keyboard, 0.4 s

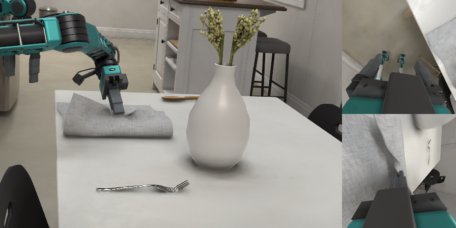R -108 434 1505, 32 65 -69, 14 -75 -64, 4. L -423 403 1707, 0 100 0, 82 0 -57, 94. Camera 1232, 2 27 96, 100 -8 0

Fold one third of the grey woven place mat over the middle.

R> a12 f7 w54 i3 x4
